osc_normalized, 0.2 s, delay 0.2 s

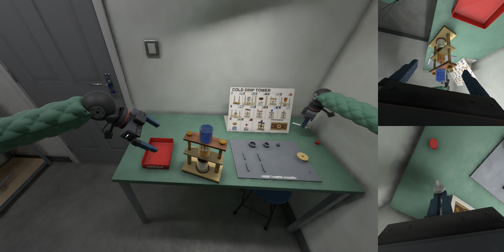R 785 -841 85, 0 0 -100, -62 78 0, 7. L 559 69 304, 9 -65 -75, 99 -3 15, 109. Base. Camera 147 -13 686, 76 -9 -64, -12 -99 0

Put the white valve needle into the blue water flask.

[-0.084, 0.171, 0.168, 0.000, 0.000, 0.000, 0.92, 0.000, 0.000, 0.000, 0.000, 0.000, 0.000, -0.99, 0.000, 0.000, 0.000]
